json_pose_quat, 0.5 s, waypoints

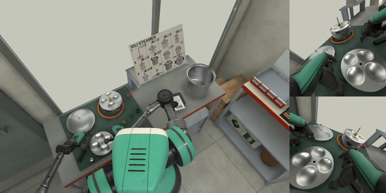R 367 40 70, 6 25 -97, 98 -19 1, 60, tips 15 -4 124, 15 98 126, 6 43 74, -10 40 66, -22 39 60. L 430 203 60, -13 -23 -96, -85 53 -2, 60, tips 15 5 124, 15 -98 125, 6 -43 74, -10 -41 66, -21 -39 59. Base. Camera -116 91 1252, 46 -28 -84, -52 -86 0
{"right": {"position": [0.367, 0.040, 0.070], "rotation": [0.077, -0.766, -0.630, -0.104], "gripper": 0.060, "thumb": [0.015, -0.004, 0.124], "index": [0.015, 0.098, 0.126], "middle": [0.006, 0.043, 0.074], "ring": [-0.010, 0.040, 0.066], "little": [-0.022, 0.039, 0.060]}, "left": {"position": [0.430, 0.203, 0.060], "rotation": [0.113, 0.481, -0.866, 0.073], "gripper": 0.060, "thumb": [0.015, 0.005, 0.124], "index": [0.015, -0.098, 0.125], "middle": [0.006, -0.043, 0.074], "ring": [-0.010, -0.041, 0.066], "little": [-0.021, -0.039, 0.059]}, "base": [0.000, 0.000, 0.000]}

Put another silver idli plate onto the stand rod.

{"right": {"position": [0.367, 0.040, 0.059], "rotation": [0.078, -0.765, -0.630, -0.104], "thumb": [0.015, -0.005, 0.125], "little": [-0.021, 0.039, 0.060]}, "left": {"middle": [0.007, -0.044, 0.073]}}
